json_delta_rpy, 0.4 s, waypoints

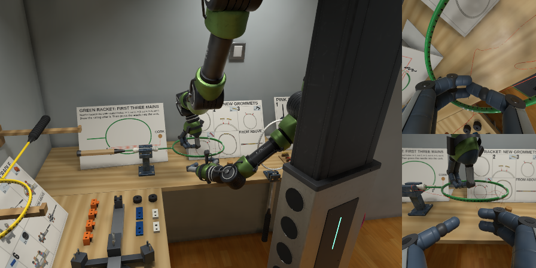R 415 97 911, 92 -30 -24, -28 -95 10, 29, tips 0 -23 130, 12 22 131, -12 22 131. L 571 83 906, 23 11 -97, -88 -41 -25, 0, tips 0 4 129, 12 -4 131, -12 -4 131. Base. Camera -555 660 1561, 79 -45 -42, -49 -87 3

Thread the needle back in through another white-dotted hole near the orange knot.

{"right": {"position": {"x": -0.1, "y": 0.2, "z": 0.0}, "thumb": {"thumb_x": 0.0, "thumb_y": -0.1, "thumb_z": -0.6}, "index": {"index_x": 0.0, "index_y": -0.4, "index_z": -0.3}, "middle": {"middle_x": 0.0, "middle_y": -0.2, "middle_z": -0.7}}, "left": {"position": {"x": -4.6, "y": 9.0, "z": -5.2}, "thumb": {"thumb_x": 0.0, "thumb_y": -1.9, "thumb_z": -1.6}, "index": {"index_x": 0.0, "index_y": 2.5, "index_z": -1.4}, "middle": {"middle_x": 0.0, "middle_y": 2.8, "middle_z": -1.5}}, "base": {"forward": -0.1, "left": 0.0, "turn_left": 0.0}}
